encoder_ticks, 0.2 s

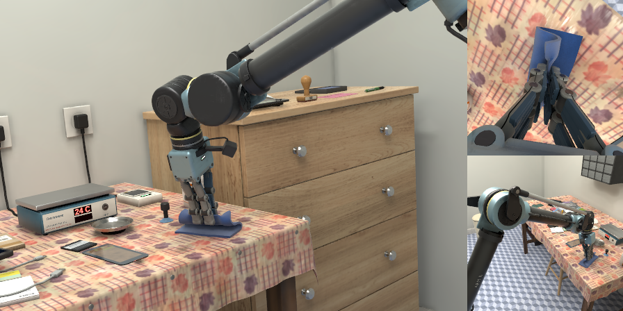R joints -63 34 116 -15 89 -3, 663 666 40, 23 -10 -97, -89 39 -25, 4. Camera -581 508 373, 98 7 -17, 6 -100 -7
1327,2430,3367,1877,3058,2015,4

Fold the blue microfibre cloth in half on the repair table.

1328,2431,3366,1877,3058,2014,45
